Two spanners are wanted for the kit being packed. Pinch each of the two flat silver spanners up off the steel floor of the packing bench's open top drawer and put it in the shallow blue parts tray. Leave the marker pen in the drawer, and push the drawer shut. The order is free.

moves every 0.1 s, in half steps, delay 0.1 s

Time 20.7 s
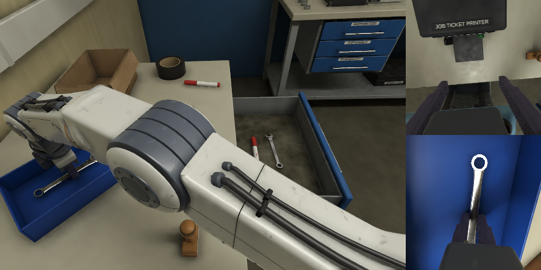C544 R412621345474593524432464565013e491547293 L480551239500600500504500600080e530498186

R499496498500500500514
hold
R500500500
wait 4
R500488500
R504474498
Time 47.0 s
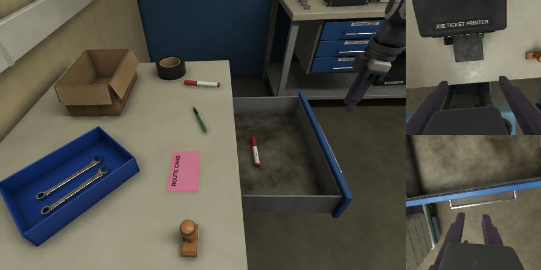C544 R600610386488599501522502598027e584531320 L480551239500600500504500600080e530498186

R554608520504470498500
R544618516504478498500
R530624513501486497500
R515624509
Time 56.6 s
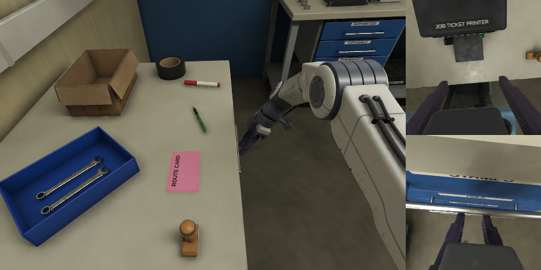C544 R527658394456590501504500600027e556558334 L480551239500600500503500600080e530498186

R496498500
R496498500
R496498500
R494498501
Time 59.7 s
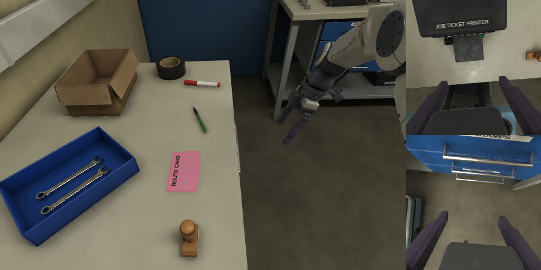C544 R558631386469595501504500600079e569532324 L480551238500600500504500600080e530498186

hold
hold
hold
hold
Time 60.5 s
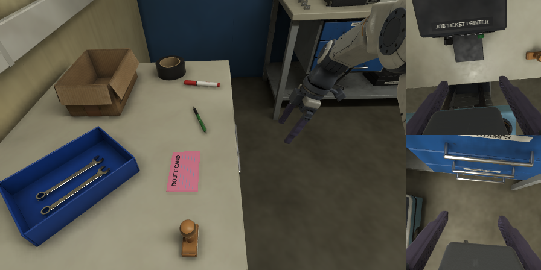C544 R558630386469595501504500600079e569531324 L480551238500600500504500600080e530498186

done
